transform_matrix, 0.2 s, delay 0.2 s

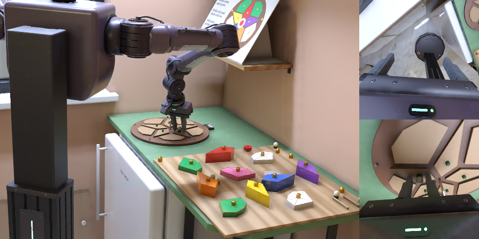R 528 -249 38, 36 -5 -93, 15 99 0, 28. L 358 217 415, 0 0 -100, 0 -100 0, 110. Base. Camera -1447 -763 755, 92 24 -32, 27 -96 5
right matrix: -0.923 0.146 0.357 0.528 0.137 0.989 -0.052 -0.249 -0.360 0.001 -0.933 0.038; gripper: 0.028
left matrix: 1.000 0.000 -0.002 0.358 0.000 -1.000 -0.001 0.217 -0.002 0.001 -1.000 0.415; gripper: 0.110
base: 0.000 0.000 0.000

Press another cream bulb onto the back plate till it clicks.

right matrix: -0.944 0.053 0.325 0.493 0.051 0.999 -0.015 -0.268 -0.325 0.003 -0.946 0.065
left matrix: 1.000 0.000 -0.001 0.358 0.000 -1.000 -0.001 0.217 -0.001 0.001 -1.000 0.415
